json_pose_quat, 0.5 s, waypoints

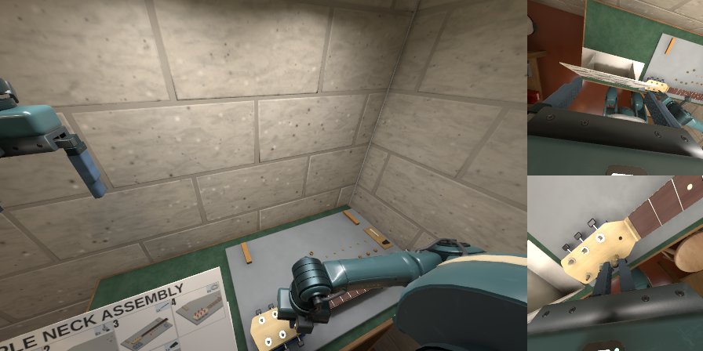R 248 -180 95, 1 2 -100, -43 -90 -2, 14. L 414 184 488, 0 0 -100, 0 -100 0, 110. Base. Head -22 32. Camera 112 -33 651, 79 -32 -53, -37 -93 0
{"right": {"position": [0.248, -0.180, 0.095], "rotation": [0.012, -0.975, 0.222, -0.002], "gripper": 0.014}, "left": {"position": [0.414, 0.184, 0.488], "rotation": [0.000, -1.000, 0.000, 0.000], "gripper": 0.110}, "base": [0.000, 0.000, 0.000], "head": [-0.383, 0.560]}

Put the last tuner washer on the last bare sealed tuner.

{"right": {"position": [0.247, -0.180, 0.086], "rotation": [0.013, -0.975, 0.222, -0.003], "gripper": 0.012}}
